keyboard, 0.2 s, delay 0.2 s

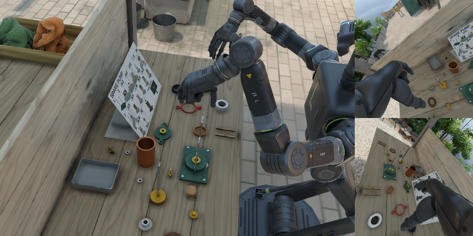R 262 897 1314, -6 100 -7, -66 -9 -75, 96, tips 15 -12 123, 21 106 124, 4 106 125, -13 107 122, -28 104 102. L 94 675 738, 0 100 0, 100 0 -8, 54, tips 15 2 125, 15 -89 124, 6 -44 75, -10 -40 66, -21 -39 60. Base. Camera 2000, 4 71 70, 100 -6 0

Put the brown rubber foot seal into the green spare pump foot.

L> a3 f43 s16 q5 x25 thumb 0 -10 -13 index 0 5 -1
